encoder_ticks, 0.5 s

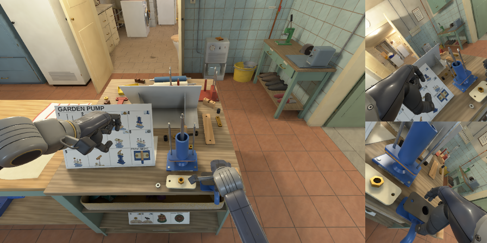R joints 9 3 -27 101 -16 -69 19, 471 -137 58, 3 -10 -99, 100 -3 3, 74, tips 15 2 124, 23 91 125, 6 91 125, -10 40 66, -21 39 60. L joints 82 99 -89 126 68 -37 44, 458 207 330, 25 -18 -95, -92 26 -29, 20, tips 17 -23 106, 17 -72 108, 6 -43 74, -10 -40 66, -21 -39 60. Torso joints 671. Base. Head 0 43. Camera 116 1 717, 73 0 -68, 0 -100 0
2150,2085,1743,3197,1860,1264,2270,74,15,2,124,23,91,125,6,91,125,-10,40,66,-21,39,60,2985,3171,1039,3479,2823,1623,2554,20,17,-23,106,17,-72,108,6,-43,74,-10,-40,66,-21,-39,60,671,0,0,2048,2049,2537

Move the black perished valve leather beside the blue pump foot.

2149,2085,1742,3196,1859,1265,2272,62,15,10,124,23,84,125,6,84,125,-10,40,66,-21,39,60,2985,3171,1039,3479,2823,1623,2554,20,17,-22,106,17,-71,108,6,-43,74,-10,-40,66,-21,-39,60,671,0,0,2048,2048,2537
